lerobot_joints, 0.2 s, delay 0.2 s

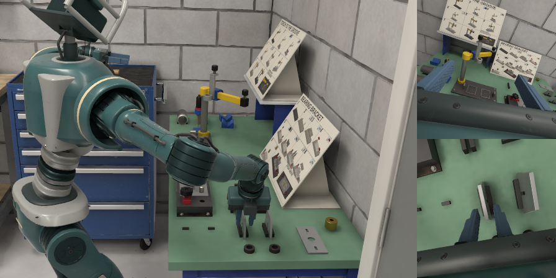R joints 37 90 -61 113 -85 51 -41, 365 -378 51, 18 30 -94, 85 -52 0, 26. L joints -2 37 56 126 -85 77 -19, 386 400 357, 87 -48 -12, -47 -88 8, 110. Torso joints 416. Base. Camera -418 -1258 750, 55 75 -36, 82 -58 4
{"right_j1.pos": 37.0, "right_j2.pos": 90.0, "right_j3.pos": -61.5, "right_j4.pos": 112.9, "right_j5.pos": -85.2, "right_j6.pos": 51.1, "right_j7.pos": -41.4, "right_grip.pos": 23, "left_j1.pos": -1.6, "left_j2.pos": 36.9, "left_j3.pos": 55.6, "left_j4.pos": 126.1, "left_j5.pos": -84.5, "left_j6.pos": 76.9, "left_j7.pos": -18.9, "left_grip.pos": 100, "t1.pos": 416.0, "forward.pos": 0.0, "left.pos": 0.0, "turn_left.pos": 0.0}

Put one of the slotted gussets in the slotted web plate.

{"right_j1.pos": 37.0, "right_j2.pos": 90.1, "right_j3.pos": -61.5, "right_j4.pos": 112.9, "right_j5.pos": -85.2, "right_j6.pos": 51.1, "right_j7.pos": -41.4, "right_grip.pos": 0, "left_j1.pos": -1.6, "left_j2.pos": 36.9, "left_j3.pos": 55.6, "left_j4.pos": 126.1, "left_j5.pos": -84.5, "left_j6.pos": 76.9, "left_j7.pos": -18.9, "left_grip.pos": 100, "t1.pos": 416.0, "forward.pos": 0.0, "left.pos": -0.1, "turn_left.pos": 0.0}
